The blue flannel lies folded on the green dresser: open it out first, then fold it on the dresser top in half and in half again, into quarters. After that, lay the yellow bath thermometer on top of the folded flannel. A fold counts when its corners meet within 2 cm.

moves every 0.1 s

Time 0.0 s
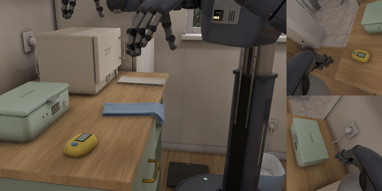C519 R453505482500600500418500443096t515488623i521606624m504606625r487607622l472604602e473496567 L506520402500600500582500557096t515512623i521394624m504394625r487393622l472396602e594510393

Lt500499500i500501500m500501500r500501500
L500501502500503500500t500496501i500502501r500504500l500503501
L499503506500508500500t500482504i500509503m500506501r500507500l500505503
L497507511500515500500t500494501i500506501m500505500r500505500l500502501
L496510516500523501500i500505500m500505500r500504500l500501501
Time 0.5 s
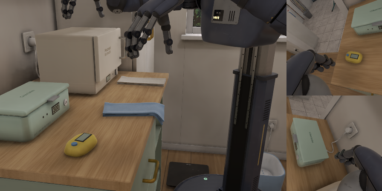C519 R453505482500600500418500443096t515488623i521606624m504606625r487607622l472604602e473496567 L506522405500600500589500546085t515500626i521402626m504398626r488399622l472399604e595511393

L496511520501528501500t500502498i500501499m500504499r500505500l500504502
L496512521501530500500t500499499i500503499m500505500r500505500l500505502
L495513521500531501500t500496500i500504500m500505500r500505500l500504502
L494514522500531501500t500494500i500505500m500506500r500505500l500502501
L495513522501531500500i500505500m500505500r500505500l500507502
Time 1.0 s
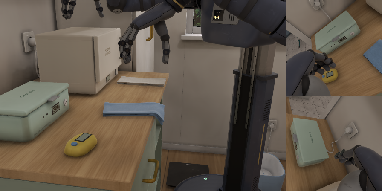C519 R453505482500600500418500443096t515488623i521606624m504606625r487607622l472604602e473496567 L503529418500600501599500484076t515498624i521408625m504407625r488407622l472405607e596516394

L495513523501532500500t500495500i500506500m500506500r500506500l500504502
L494514522500532501500t500495500i500505500m500505500r500505500l500508502
L495514522500531501500t500494500i500506500m500506500r500506500l500506501
L495513522501531501500t500490500i500505500m500510500r500505500l501506500
L495513522501532501500t500495500i500506500m500506500r500506500l500504500
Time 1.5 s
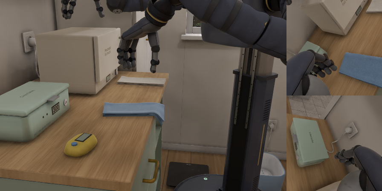C519 R453505482500600500418500443096t515488623i521606624m504606625r487607622l472604602e473496567 L500537431499600502571502430056t515488624i521416625m504418625r488416622l473416609e588519398

L495513522500532501500t500491500i500505500m500506500r500505500l500504500
L494513522500531501500t500496500i500506500m500505500r500506500l500505500
L494513522500531500500t500491500i500505500m500505500r500505500l500504500
L495513522500531500500t500497500i500505500m500505500r500505500l500504500
L495517521500527501500t500497500i500505500m500505500r500505500l500505500
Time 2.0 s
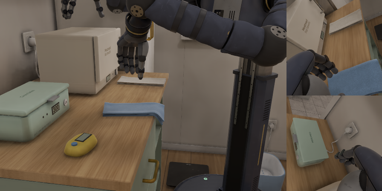C519 R453505482500600500418500443096t515488623i521606624m504606625r487607622l472604602e473496567 L497544442500600503524503403041t515480624i521424625m504424625r488423622l472422609e573520407

L495524520500521501500i500501500m500501500r500505500
L496531518500514500500t500489498i500506499m500503499r500503500
L497537516500506500500t500498500i500502500m500502500
L497534512500502500500t501490498i500507499m500504499
L498524508t500504501i500499501m500500501
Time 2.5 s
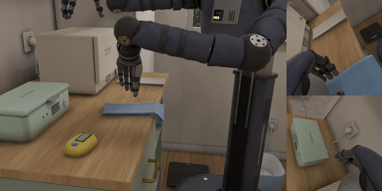C519 R453505482500600500418500443096t515488623i521606624m504606625r487607622l472604602e473496567 L495562452501600503501503400027t516472623i521431625m504430625r488428622l472426609e568526415

L499513505
Lt499506501
Li500499500
hold
hold
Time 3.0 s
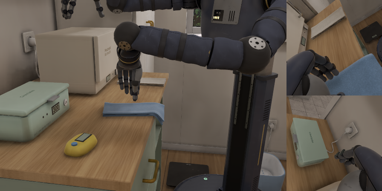C519 R453505482500600500418500443096t515488623i521606624m504606625r487607622l472604602e473496567 L495564452500600503501503400034t515478624i521428626m504428626r488428622l472426609e568527416

L500501500
L500504500
L500508499e502499498
L500511499e502501499
L501513498
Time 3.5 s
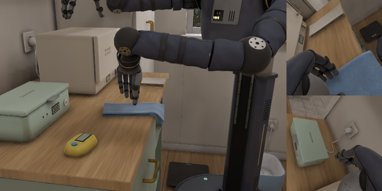C519 R453506482500600500418500443096t515488623i521606624m504606625r487607622l472604602e473496567 L495568452500600503501503400034t515478624i521428626m504428626r488428622l472426609e568527416

L500514499
L500515499
L500514499
L500511499
L501509499500499500500
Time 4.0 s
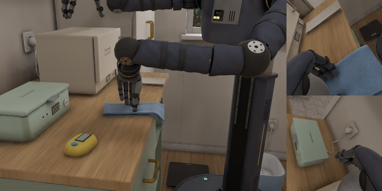C519 R454505482500600500418500443096t515488623i521606624m504606625r487607622l472604602e473496567 L494574452500600503502503400034t515478624i521428626m504428625r488428622l472426609e568530418

L501510499
hold
hold
L500508499
L500507500m499500500
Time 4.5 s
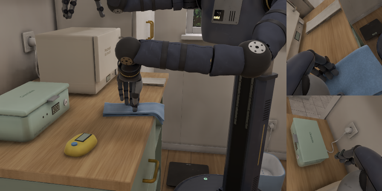C519 R454505482500600500418500443096t515488623i521606624m504606625r487607622l472604602e473496567 L494574452499600503502503400034t515478624i521428626m504428625r488428622l472426609e569530417

L497505504500502499500
L494503511500504500500
L490503520500507500500
L487502526500509499500m500499500
L486502528500509499500
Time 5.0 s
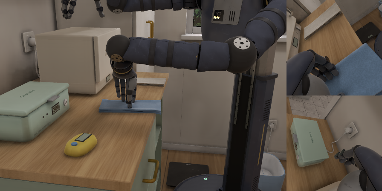C519 R453505482500600500418500443096t515488623i521606624m504606625r487607622l472604602e473496567 L490573461500600502491502400034t515479624i521429625m504429625r488428622l472426609e562528423

L487503527501508500500t500498500
L491503520501507500500i501499500
L494502512500505500500
L497498505t499498501m500498501
L498493497i500498500
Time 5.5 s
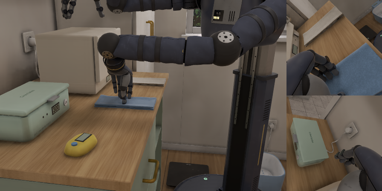C519 R453505482500600500418500443096t515488623i521606624m504606625r487607622l472604602e473496567 L486573468501600503482503402034t516477625i522429625m504428625r488428622l472426609e554525432

L497488487
L496486480t499500500i499500500m501500500
L496490480t500501499m500501500
L497495483i500501500
L498498491
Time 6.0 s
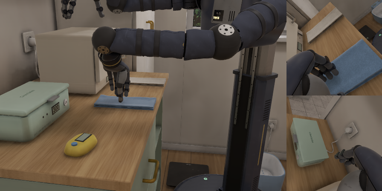C519 R453505482500600500418500443096t515488623i521606624m504606625r487607622l472604602e473496567 L484568459501600503482503402034t515477625i521428625m504428626r488428622l472426609e553521430

hold
hold
L501500500
hold
hold
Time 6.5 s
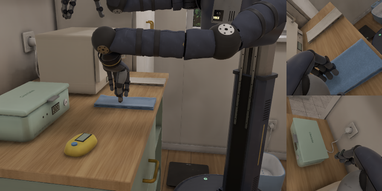C519 R453505482500600500418500443096t515488623i521606624m504606625r487607622l472604602e473496567 L484568458501600503482503402034t515478624i521428625m504428626r488428622l472426609e553520430

L501503499
L502506499
L503510498500499500500
L503513497500498500500
L503511497
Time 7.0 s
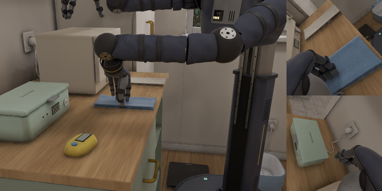C519 R453505482500600500418500443096t515488623i521606624m504606625r487607622l472604602e473496567 L485573457501600503484503401034t515478624i521428625m504428626r488428622l472426609e554523429

L502507498500499500500
L501504499
L501502500
Lt500496500i500504500m500505500r500504500l500504500
Lt500495500i500505500r500505500l500505500
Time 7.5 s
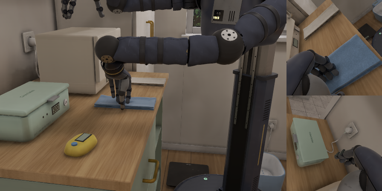C519 R453505482500600500418500443096t515488623i521606624m504606625r487607622l472604602e473496567 L486574457500600503485503401030t515476624i521430625m504431626r488430622l472428609e555524429

Lm500506500r500505500l500505500
Lt500496500i500505500m500506500r500505500l500505500
Lt500496500i500505500m500505500r500505500l500505500
Lt500496500i500505500m500506500r500505500l500505500
Lt500496500i500505500m500506500r500505500l500505500
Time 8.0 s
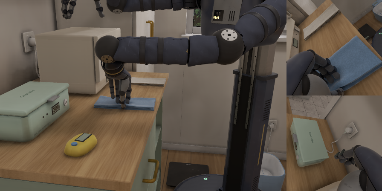C519 R453505482500600500418500443096t515488623i521606624m504606625r487607622l472604602e473496567 L486574457501600503484503401018t515470624i521437625m504438626r488437622l472435609e555524429

Lt500496500i500505500m500506500r500505500l500505500
Lt500496500i500505500m500506500r500505500l500505500
Lt500495500i500506500m500506500r500505500l500505500
Lt500495500i500506500m500506500r500505500l500505500
Lt500495500i500506500m500506500r500505500l500506500
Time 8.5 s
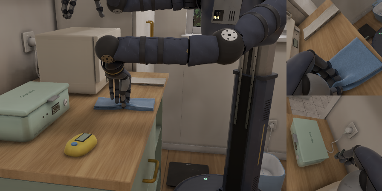C519 R453505482500600500418500443096t515488623i521606624m504606625r487607622l472604602e473496567 L486573457500600503484503401004t515465625i521445626m503446626r488446622l472444609e555524429

Lt500494499i500507499m501507499r500505500l500506500
Lt500493499i500507498m501507499r500505500l501506500
Lt500495499i500504499m500503499r500505500
Lt500490497i499505498m500503498
Lt501485495i499508497m500505497
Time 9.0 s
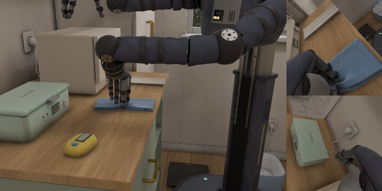C519 R453505482500600500418500443096t515488623i521606624m504606625r487607622l472604602e473496567 L486573457500600503484503401001t515464625i521448626m504449626r488452622l473450609e555524429

Lt501484495i499509497l500501500
L500502500
L501497503499500500500
L502490508497500500500e502497495
L503484518494500501500t501484495e501496495
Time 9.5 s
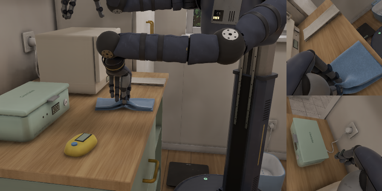C519 R453506482500600500418500443096t515488623i521606624m504606625r487607622l472604602e473496567 L486570460500600500485500401000t515464625i521449626m503450626r488453622l473451609e556523428

L504480528491500502500e499496498
L505483536488500502500
L506489538487500502500
L505494530489500502500
L503497520493500501500e493493505
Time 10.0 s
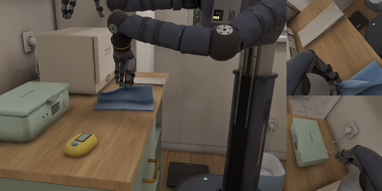C519 R453505482500600500418500443096t515488623i521606624m504606625r487607622l472604602e473496567 L489564475496598480485479403000t515464625i521449626m503450626r488453622l473451609e553521430

L501499509497500500500e495493502
L500500502499500500500
hold
hold
hold
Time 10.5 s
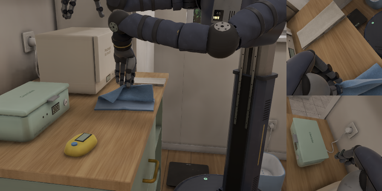C519 R453505482500600500418500443096t515488623i521606624m504606625r487607622l472604602e473496567 L489564478496597477485476404000t515464625i521449626m503450626r488453622l473451609e552520431

hold
hold
L501500500
hold
hold
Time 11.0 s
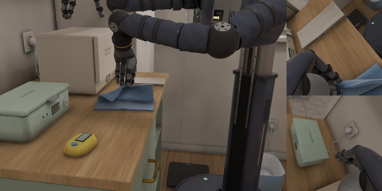C519 R453505482500600500418500443096t515488623i521606624m504606625r487607622l472604602e473496567 L489564478496597477485476404000t515464625i521449626m503450626r488453622l473451609e552520430

hold
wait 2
L501500505498500500500
L502501512496500501500e495493503
L503503522493500501500e491485505
L504505528492500501500e487481510
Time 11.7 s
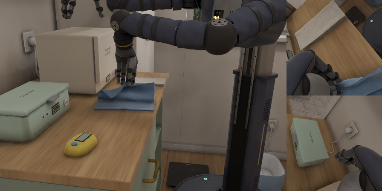C519 R453505482500600500418500443096t515488623i521606624m504606625r487607622l472604602e473496567 L490564481496596472485472405000t515464625i521449626m503451626r488453622l473451609e550516432

L505507531492500501500e486479513
L505510529493500501500e488486516
L504513524495500501500
L503514518497500501500
L502511512
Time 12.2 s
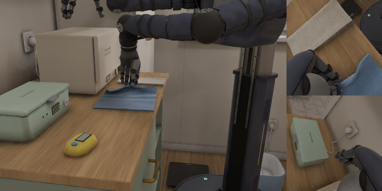C519 R453505482500600500418500443096t515488623i521606624m504606625r487607622l472604602e473496567 L492571497494591460486459410000t515464625i521449626m503451625r488453622l473451609e545512441

L501506506
L501503502t501490496i500502498m501499499r499495500l499495500
Lt500501498i500489501m500490500r499486501l498489501
L500500500t500508499i500486500m500488500r500483500l498482500
Lt500511500i499485500m500484500r501489500l500485500
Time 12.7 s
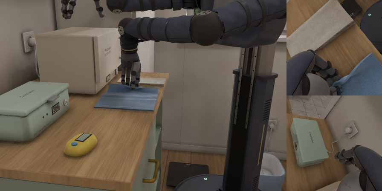C519 R453505482500600500418500443096t515488623i521606624m504606625r487607622l472604602e473496567 L492572498494591460486459410008t515465624i521441626m504443625r487441622l471441610e545513442

Li500492499m500490500r501492499l501493499
Lt500504500l502496499
Lm500499500
L500499500
L501496503502500500500i500501500
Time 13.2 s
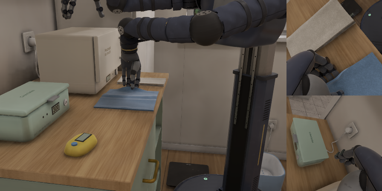C519 R453505482500600500418500443096t515488623i521606624m504606625r487607622l472604602e473496567 L492572498494591460486459410025t515473624i521433625m504433625r488433621l473431609e545513442

L501493506505500499500t500503500i500498500m500497500r500496500l500496500
L502490507511500498500
L502488506516500498500t500504500i500496500m500496500r500496500l500496500e505502488
L501490502520500497500e508500482
L500493497522500497500e509501480
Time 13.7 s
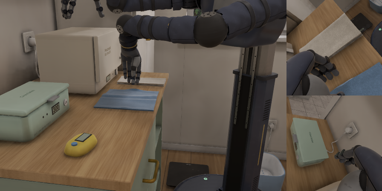C519 R453505482500600500418500443096t515488623i521606624m504606625r487607622l472604602e473496567 L493568502496598478484478404032t515477624i521430625m504429625r488429621l473427609e547514437

L500497495518500497500e509503484
L499499496512500498500e506505492
L500500499506499499500e504504496
hold
hold
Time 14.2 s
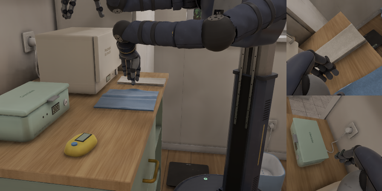C519 R453505482500600500418500443096t515488623i521606624m504606625r487607622l472604602e473496567 L493566502500600503485503401034t515478624i521429625m504428625r488428621l473426609e550515432

hold
L500504499
L500508497
L500513496501501500500
L500517495
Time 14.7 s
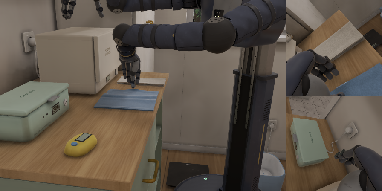C519 R453505482500600500418500443096t515488623i521606624m504606625r487607622l472604602e473496567 L493570501500600503484503401034t515478624i521429625m504428625r488428621l473426609e550517432

L500515496500500500500
L500510497
L500504498
hold
Lt500497500i500504500m500504500r500504500l500505500
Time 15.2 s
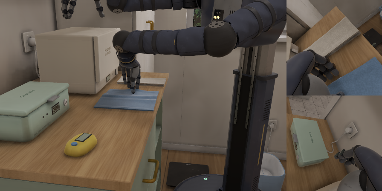C519 R453505482500600500418500443096t515488623i521606624m504606625r487607622l472604602e473496567 L493574499500600503484503401033t515477624i521429625m504428625r488428621l473426609e551519433

Lt500496500m500505500
Li500504500m500505500r500504500l500505500
Lt500497500i500504500m500505500r500504500l500504500
Lt500497500i500504500m500505500r500504500l500504500
Lt500497500i500504500m500505500r500504500l500504500
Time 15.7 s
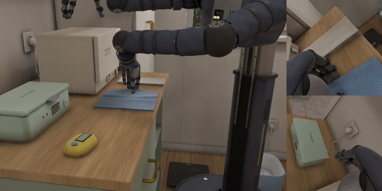C519 R453505482500600500418500443096t515488623i521606624m504606625r487607622l472604602e473496567 L493574499500600503484503401024t515474624i521435625m504436625r488435621l473434609e551519433

Lt500501500i500505500m500505500r500504500l500504500
Li500505500m500505500r500504500l500504500
Li500505500m500505500r500504500l500504500
Li500505500m500505500r500504500l500504500
Li500505500m500505500r500504500l500504500
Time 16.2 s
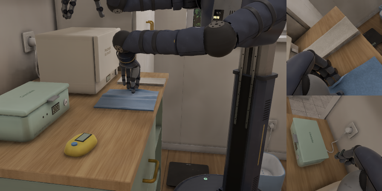C519 R453505482500600500418500443096t515488623i521606624m504606625r487607622l472604602e473496567 L493574499500600503484503401017t515475624i521442625m504444625r488441621l473440609e551519433

Li500505500m500505500r500505500l500504500
Li500505500m500506500r500505500l500504500
Li500506500m500506500r500505500l500504500
Li500506499m500505500r500505500l500504500
Lt500498500i500502499m500501499r500506500l500506500
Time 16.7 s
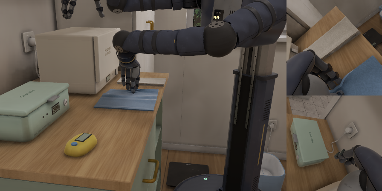C519 R453505482500600500418500443096t515488623i521606624m504606625r487607622l472604602e473496567 L493574499500600503484503401009t515475624i521450625m504452626r488448622l472446609e551519433

Lt501492499i499503499m500502499
Lt501487498i499504498m501503498
R500500500 Lt501486497i499505498
L500497497i500505498m500504499
L499491493502500499500t501490498
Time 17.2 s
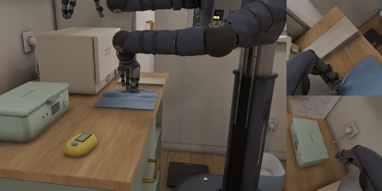C519 R453505482500600500418500443096t515488623i521606624m504606625r487607622l472604602e473496567 L493574499500600503484503401002t515469623i521452625m504453625r488453622l472451609e551519432

L498484485504500499500t501490498i499506498
L498480476507500499500i499507497m501503498
L497482468510500499500t501489497
L496489462512500498500i499508497e509500486
L495495460512500498500
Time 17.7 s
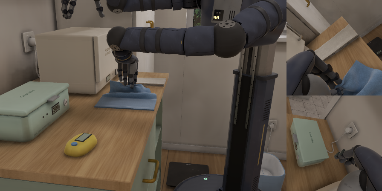C519 R453505482500600500418500443096t515488623i521606624m504606625r487607622l472604602e473496567 L491565485503598518485518403001t516468624i521451625m504453626r488453622l472451609e555518425

L494500459512500498500
L496505462511500498500
L496508466509500498500
L497509475505500499500
L499507485502501499500
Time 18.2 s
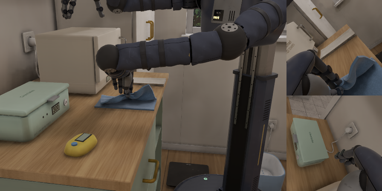C519 R453505482500600500418500443096t515488623i521606624m504606625r487607622l472604602e473496567 L489568466505593536486536408001t515468624i521451625m504453626r488453622l472451609e555520426

L500503493
L500500499500500500500
L500500500
hold
hold
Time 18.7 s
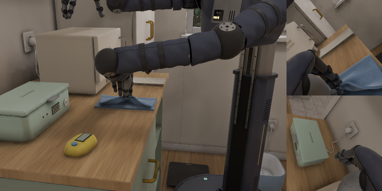C519 R453505482500600500418500443096t515488623i521606624m504606625r487607622l472604602e473496567 L488568464506593537485537408001t515468624i521451625m504453626r488453622l472451609e555520427

hold
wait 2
L500502499
L500504498
L500506496500499500500
L500507495
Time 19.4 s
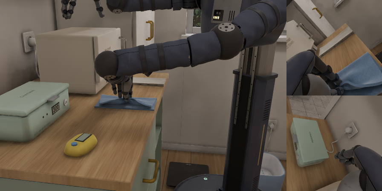C519 R453505482500600500418500443096t515488623i521606624m504606625r487607622l472604602e473496567 L488570463506593537486537408001t515468624i521451625m504453626r488453622l472451609e554520428

L501506495500499500500
L501504497
Lt500493498i500502499m500498499r499495501l499495501
Lt500501500i501490501m500488500r499486501l499488501
Lt500505501i500484502m500482500r500483500l500482501
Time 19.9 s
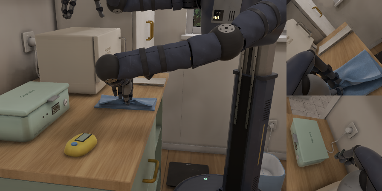C519 R453505482500600500418500443096t515488623i521606624m504606625r487607622l472604602e473496567 L489572462506593537487537408006t515468624i521447626m504446625r487444622l471443610e554521428

Lt500506501i500483500m500484500r501489499l501485500
Li500488499r501492499l501492499
Li500495499l501497499
hold
L500499499l500499500
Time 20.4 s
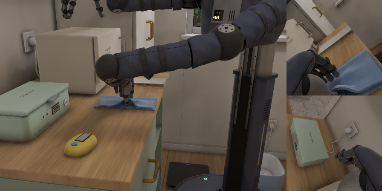C519 R453505482500600500418500443096t515488623i521606624m504606625r487607622l472604602e473496567 L489572462506593537487537408025t515473624i521433625m504433625r488433621l473431609e554521428

L499496496
L498493493500499500500t500501500m500499500r500499500l500499500
L497489492499494499500l500499500
L495487492498489498500t500501500i500499500m500499500r500499500l500498500
L492488497496482498500l500499500e519499475
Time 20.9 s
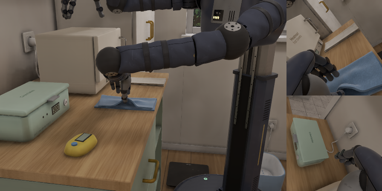C519 R453505482500600500418500443096t515488623i521606624m504606625r487607622l472604602e473496567 L486567458503594535499535406027t515474625i521432625m504432625r488432621l473430609e557519424

L490490503495475497500t500501500m500499500r500499500l500499500e524501471
L490492507495471496500e525502474
L489493509495469496500e521500478
L488494509494469496500e516493481
L487496509494469495500
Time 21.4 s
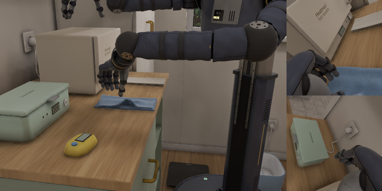C519 R453505482500600500418500443096t515488623i521606624m504606625r487607622l472604602e473496567 L480563461495597524547523415028t515475625i521432625m504431625r488431621l473429609e568518411

L487499509494469496500
L488502510494469496500
L488504510494470496500e492482500
L488505510495471496500e487492508
L488506509495471496500e486497512
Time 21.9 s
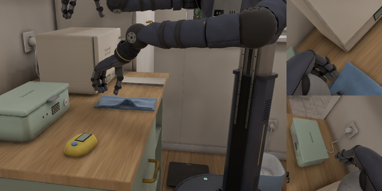C519 R453505482500600500418500443096t515488623i521606624m504606625r487607622l472604602e473496567 L473565466495600508591508458028t515475625i521432625m504431625r488431621l473429609e565510409

L488505508494473497500
L490503506495479498500
L493502504497485498500
L497501501498492499500
L499500500
